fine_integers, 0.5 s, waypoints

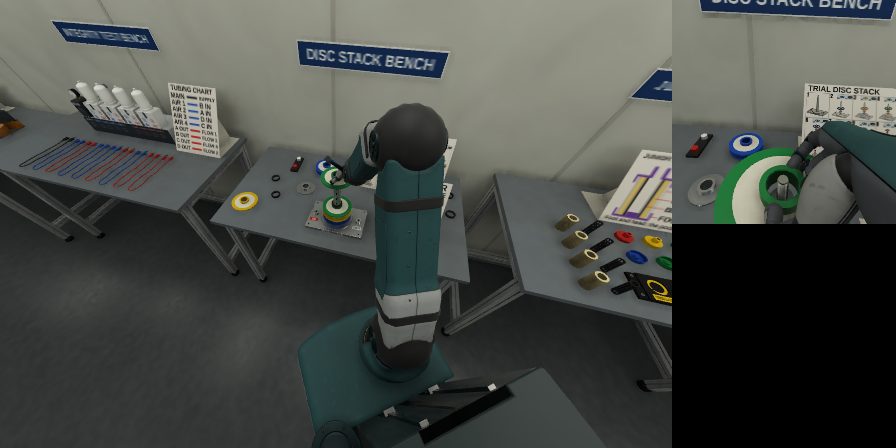R 662 -92 270, 48 38 -79, 63 -78 0, 26, tips 17 19 108, 17 75 108, 6 45 62. Base. Camera 11 147 850, 58 -21 -79, -34 -94 0
66209,-9158,26983,-26258,-9241,-9000,2562,1666,1912,10751,1654,7457,10750,632,4490,6220,0,0,0

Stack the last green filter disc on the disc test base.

66153,-9298,19021,-26269,-9242,-9019,1111,1746,3779,10129,1942,5754,10053,630,4487,6230,-6,0,-1
